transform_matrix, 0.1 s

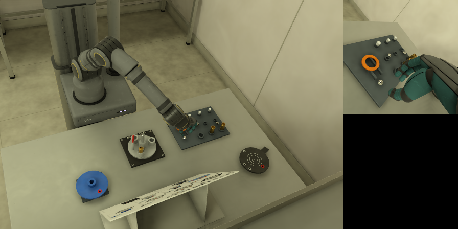R 431 307 86, -2 0 -100, -19 98 1, 26, tips 13 20 105, 20 59 105, 5 59 105. Base. Camera 1074 -185 1085, -56 36 -75, 42 90 12
matrix: -0.981 -0.192 -0.021 0.431 -0.192 0.981 0.003 0.307 0.020 0.006 -1.000 0.086; gripper: 0.026; thumb: 0.013 0.020 0.105; index: 0.020 0.059 0.105; middle: 0.005 0.059 0.105
base: 0.000 0.000 0.000

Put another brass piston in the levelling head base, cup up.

matrix: -0.982 -0.191 -0.003 0.429 -0.191 0.982 0.003 0.372 0.002 0.003 -1.000 0.084; index: 0.020 0.060 0.105; middle: 0.005 0.058 0.105
